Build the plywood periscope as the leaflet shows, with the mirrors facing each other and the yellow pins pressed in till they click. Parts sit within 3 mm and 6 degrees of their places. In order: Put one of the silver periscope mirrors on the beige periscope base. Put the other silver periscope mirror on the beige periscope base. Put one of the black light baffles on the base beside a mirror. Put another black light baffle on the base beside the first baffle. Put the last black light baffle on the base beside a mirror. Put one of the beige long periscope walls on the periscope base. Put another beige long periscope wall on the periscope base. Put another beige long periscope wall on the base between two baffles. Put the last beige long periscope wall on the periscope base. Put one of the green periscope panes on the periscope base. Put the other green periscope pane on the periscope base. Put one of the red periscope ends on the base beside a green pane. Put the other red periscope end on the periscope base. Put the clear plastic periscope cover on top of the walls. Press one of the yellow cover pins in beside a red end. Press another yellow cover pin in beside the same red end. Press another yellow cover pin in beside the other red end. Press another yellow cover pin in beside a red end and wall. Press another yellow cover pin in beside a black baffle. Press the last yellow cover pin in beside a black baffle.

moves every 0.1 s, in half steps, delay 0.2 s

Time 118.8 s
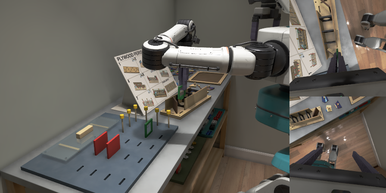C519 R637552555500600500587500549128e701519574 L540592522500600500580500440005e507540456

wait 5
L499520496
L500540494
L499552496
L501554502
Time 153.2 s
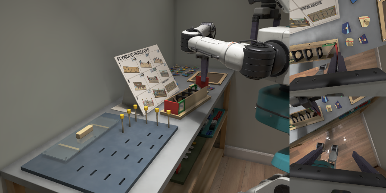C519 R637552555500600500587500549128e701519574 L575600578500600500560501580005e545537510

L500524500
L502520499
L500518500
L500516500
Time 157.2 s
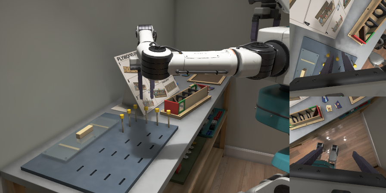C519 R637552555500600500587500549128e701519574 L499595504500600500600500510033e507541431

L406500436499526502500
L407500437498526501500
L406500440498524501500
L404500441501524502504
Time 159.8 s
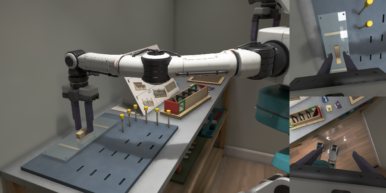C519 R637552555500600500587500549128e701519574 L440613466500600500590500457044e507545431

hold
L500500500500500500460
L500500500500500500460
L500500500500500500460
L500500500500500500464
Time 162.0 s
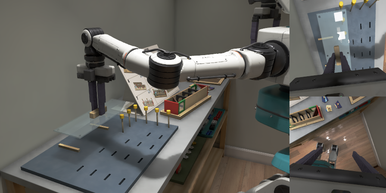C519 R637552555500600500587500549128e701519574 L459593462498600500589502455020e513543411

L610500520501506496500
L605500532499506496500
L600502544499504498500
L594502558501504498500
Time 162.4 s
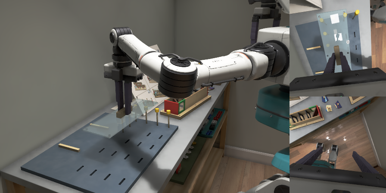C519 R637552555500600500587500549128e701519574 L482593463499600500588501452020e519544400

L587500571501506498500
L579500579
L573500585499504498500
L565500589501504498500e466490583
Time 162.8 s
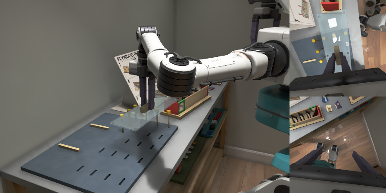C519 R637552555500600500587500549128e701519574 L502593475499600500586501449020e517544403

L560500593501506498500e470484590
L556500594e473484595
L554498595502504499500e480488604
L556498594502504499500e488486601
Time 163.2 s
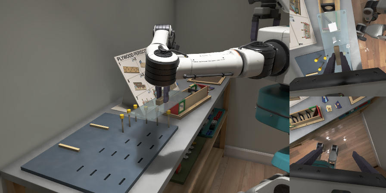C519 R637552555500600500587500549128e701518574 L515594491500600499585500447020e509541421

L556500592502504499500
L556498592502504499500
L556498594502504499500
L556500594502504499500
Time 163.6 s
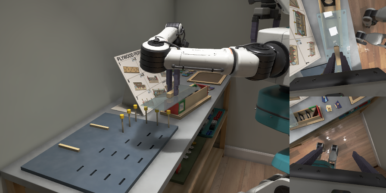C519 R637552555500600500587500549128e701519574 L529594514500600499583500444020e506538444

L554500593502504501500
L550498586502504501500
L545500576502504499500
L536512558
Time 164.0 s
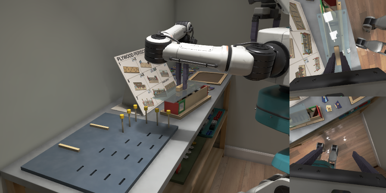C519 R637552555500600500587500549128e701519574 L541594535500600499581500441020e510537467

L524522541
L512524521
L505518509500502500500
L501510502
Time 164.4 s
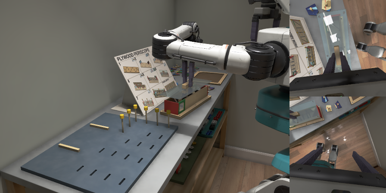C519 R637552555500600500587500549128e701519574 L549596547500600500580500440020e516537481

hold
hold
hold
hold
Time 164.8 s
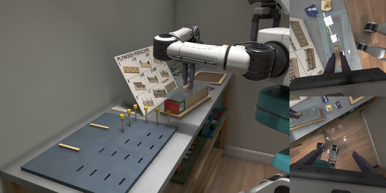C519 R637552555500600500587500549128e701519574 L550599549500600500579500439020e517539482

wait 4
L500504500
L498508499
L498512499
L500512500
L502510499
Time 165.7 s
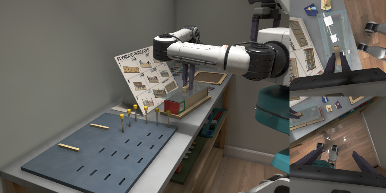C519 R637552555500600500587500549128e701519574 L550600549500600500579500439020e517539482

L502508499
L500504500
L500502500500498500500
hold
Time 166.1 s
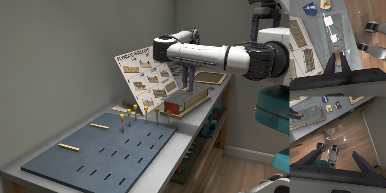C519 R637552555500600500587500549128e701519574 L550603549500600500579500439020e517540482

hold
L500502500500500500514
L500502500500500500512
hold
hold
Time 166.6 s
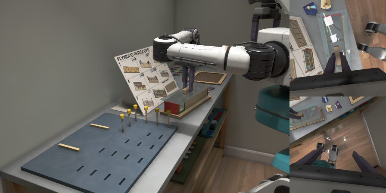C519 R637552555500600500587500549128e701519574 L550603549500600500580500440020e517540482

hold
hold
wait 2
Re503494503 L500478500e501482498
L496460495
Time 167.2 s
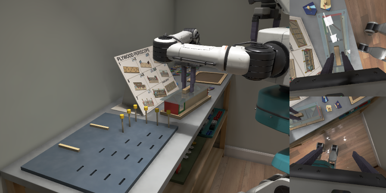C519 R637552555500600500587500549128e701519574 L550603549500600500580500440032e517540482

L488460472
L475474443
L465484421
L461496407500500500503
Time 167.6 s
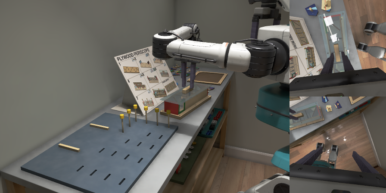C519 R637552555500600500587500549128e701518574 L549597546500600500580500440032e515537479

L457500402
L457500402
L457500402498500499496
L456502400498500499494
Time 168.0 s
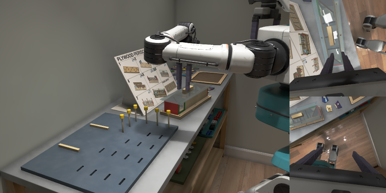C519 R637552555500600500587500549128e701518574 L541595530500600501580501440032e508537460

L456502400
L458500404498500501504
L462500411
L466500420
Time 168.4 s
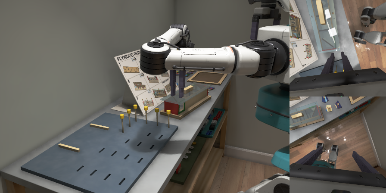C519 R637552555500600500587500549128e701518574 L531595506500600501580500440029e507540435

L472502433
L477504448
L485510471
L492514488
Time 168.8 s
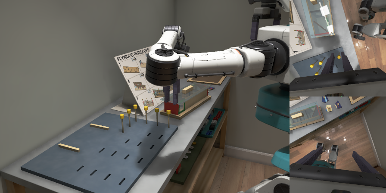C519 R637552555500600500587500549128e701518574 L523595488500600501580500440029e511541415

L499512496
hold
hold
hold
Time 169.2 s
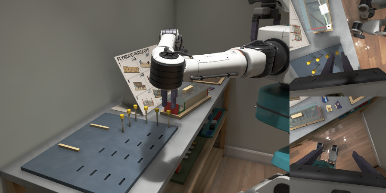C519 R637552555500600500587500549128e701518574 L521597484500600500580500440029e513542410

hold
L499512502495500497500
L497524503491500496500
L499530502493500498500
L500528500496500499500
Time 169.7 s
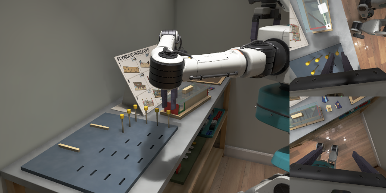C519 R637552555500600500587500549128e701518574 L521598484501600499580499440029e513542411

L500516500
L501506502
hold
L500500500500500500471
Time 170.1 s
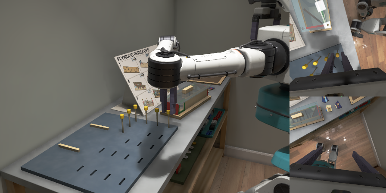C519 R637552555500600500587500549128e701518574 L521604485502600494580495440029e512543414

hold
hold
hold
hold
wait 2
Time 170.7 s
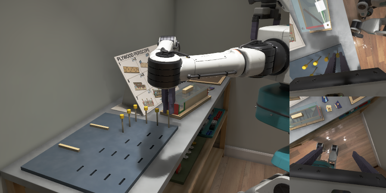C519 R637552555500600500587500549128e701518574 L521604485502600494580495440015e512543414

hold
L500478500
L499454502
L499434502
L501422502
L500416508
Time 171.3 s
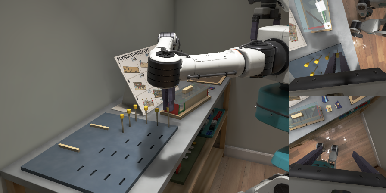C519 R637552555500600500587500549128e701518574 L521599485502600495580495440015e511542414

L498420523500500500500e489476541
L495446556
L492472586502500501500
L492492602505500503500
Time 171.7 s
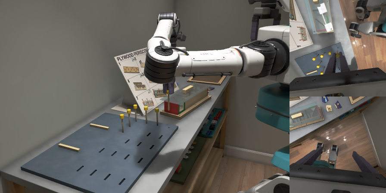C519 R637552555500600500587500549128e701518574 L521581487502600495580496440015e510539420

L491498605
L492500600505500503500
L493502590505500503500
L493510571505500503500
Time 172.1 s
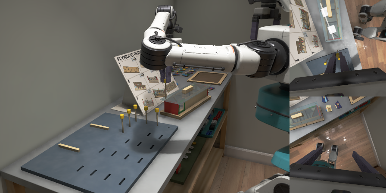C519 R637552555500600500587500549128e701518574 L519578505501600496580497440015e507535440

L494518552
L496520530
L498518513
L499512504
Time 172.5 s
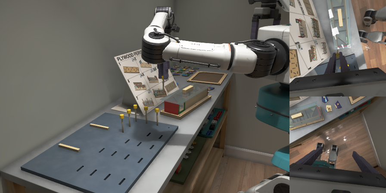C519 R637552555500600500587500549128e701518574 L518579522500600498580499440015e507534453

L500506500
L499502498502500499500
hold
hold
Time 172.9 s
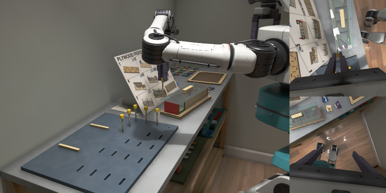C519 R637552555500600500587500549128e701518574 L517582525500600499580500440015e507535454

hold
hold
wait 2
L501510502
L501522502498500499500e500500500
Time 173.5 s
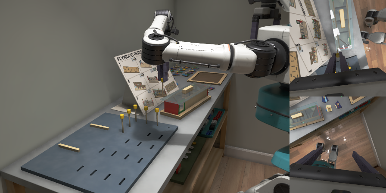C519 R637552555500600500587500549128e701518574 L517582525500600500580500440015e507535453

L500532500
L500538500
L501552498
L499558498
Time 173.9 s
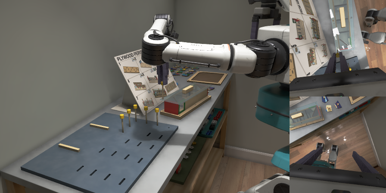C519 R637552555500600500587500549128e701518574 L518587525501600499580499440015e507536454

L500552500
L500542500
L500530500
L500522500
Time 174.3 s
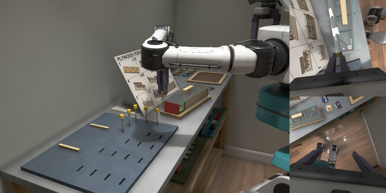C519 R637552555500600500587500549128e701518574 L518599525501600499580499440015e507540452

L500520500
L500522500
hold
hold
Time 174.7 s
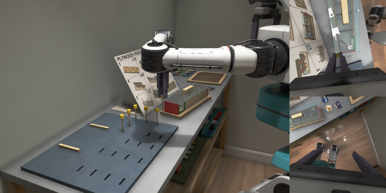C519 R637552555500600500587500549128e701518574 L518603525500600499580499440015e507542452

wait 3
L499502498
L499494498
hold
hold
L500494500
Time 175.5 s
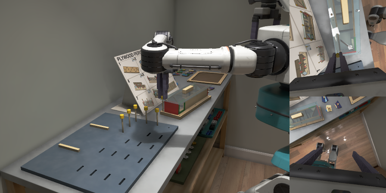C519 R637552555500600500587500549128e701518574 L517603525501600499580499440015e506542451

hold
hold
hold
hold
L500500500
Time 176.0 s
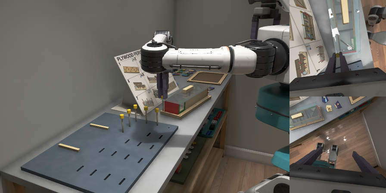C519 R637552555500600500587500549128e701518574 L518602525501600499580499440015e507542451

L500504500
hold
L500502500500500500514
hold
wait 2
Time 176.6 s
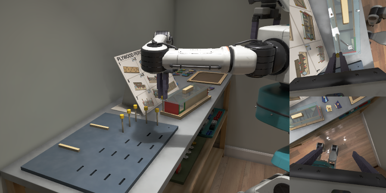C519 R637552555500600500587500549128e701518574 L517603525501600499580499440015e507542452

hold
hold
L502478499
L500458494
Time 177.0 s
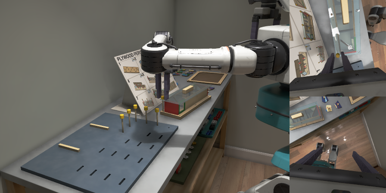C519 R637552555500600500587500549128e701518574 L517603525501600499580499440029e507542452

L492458467
L484472432
L482484409501500502500
L480494402
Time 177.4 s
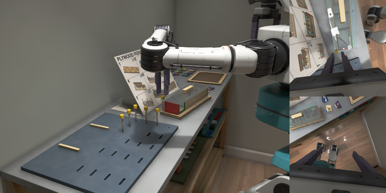C519 R637552555500600500587500549128e701518574 L516596520501600499580499440029e506540449

L482500407
L484502417
L486502431
L489506447
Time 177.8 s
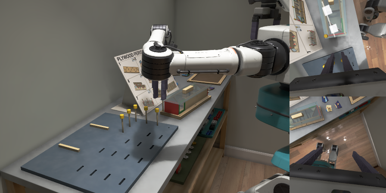C519 R637552555500600500587500549128e701518574 L513595502500600500580500440029e507541428

L493512469
L496514487500500500500
L498510494
L499504498
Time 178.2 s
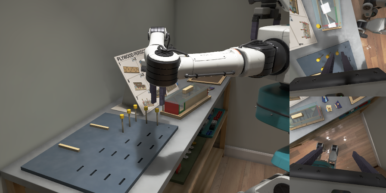C519 R637552555500600500587500549128e701518574 L510596490500600500580500440029e511542416

hold
hold
hold
L499512502495500497500
L495524506491500496500
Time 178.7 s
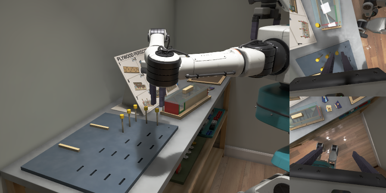C519 R637552555500600500587500549128e701518574 L510597490500600500580500440029e511542415

L495530504493500498500
L498528501496500499500
L499518498
hold
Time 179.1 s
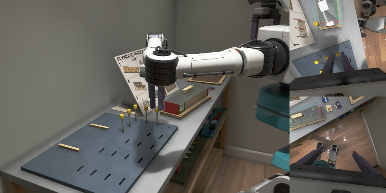C519 R637552555500600500587500549128e701518574 L509602490502600495580496440029e510542419

hold
L500500500500500500471
hold
hold
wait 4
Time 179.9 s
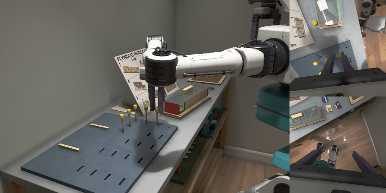C519 R637552555500600500587500549128e701518574 L509604490502600494580495440029e510543419

hold
hold
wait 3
L501476502
L501450502
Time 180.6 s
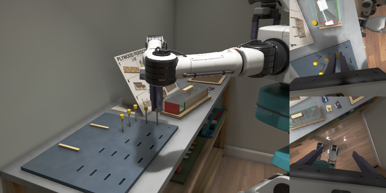C519 R637552555500600500587500549128e701518574 L509604490502600494580495440015e510543419

L501428502
L501416502
L512412511e495478524
L529420523500500500500
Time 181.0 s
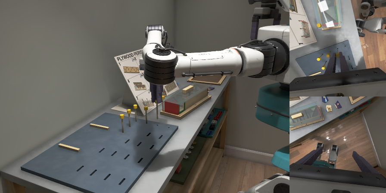C519 R637552555500600500587500549128e701518574 L509592491502600495580496440015e509541420

L554450543502500501500
L574480560504500501500
L581496564504500501500
L576500561504500501500
